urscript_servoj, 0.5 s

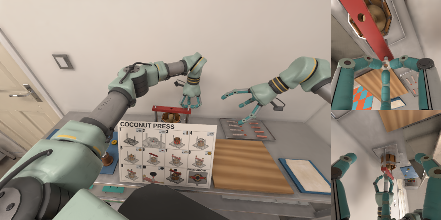R joints 90 23 -74 61 -101 99 38, 630 -64 284, 0 56 -83, -86 42 28, 130, tips 0 -73 147, 63 36 147, -63 36 147. L joints 94 18 -92 57 -123 112 23, 637 150 212, 0 0 -100, 94 35 0, 17, tips 0 17 132, 14 -8 131, -14 -8 131. Torso joints 442. Base. Head 26 40. Camera 105 37 636, 68 33 -65, 44 -90 0
servoj([1.5678, 0.4064, -1.2989, 1.0624, -1.7681, 1.7255, 0.6592]) # right
rq_move(22) # right
set_thumb([0.000, -0.073, 0.147]) # right
set_index([0.063, 0.036, 0.147]) # right
set_middle([-0.063, 0.036, 0.147]) # right
servoj([1.6459, 0.3163, -1.6075, 1.0011, -2.1426, 1.9466, 0.4074]) # left
rq_move(224) # left
set_thumb([0.000, 0.017, 0.132]) # left
set_index([0.014, -0.008, 0.131]) # left
set_middle([-0.014, -0.008, 0.131]) # left
set_torso([0.442])
set_base([0.000, 0.000, 0.0000])
set_head([0.4511, 0.6997])

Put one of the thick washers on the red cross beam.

rq_move(23) # right
set_thumb([0.000, -0.073, 0.146]) # right
set_middle([-0.063, 0.037, 0.147]) # right
servoj([1.6303, 0.3209, -1.6064, 1.0022, -2.1452, 1.9312, 0.4117]) # left
rq_move(251) # left
set_thumb([0.000, 0.013, 0.129]) # left
set_index([0.010, -0.006, 0.129]) # left
set_middle([-0.010, -0.005, 0.129]) # left
set_base([0.000, 0.000, -0.0004])
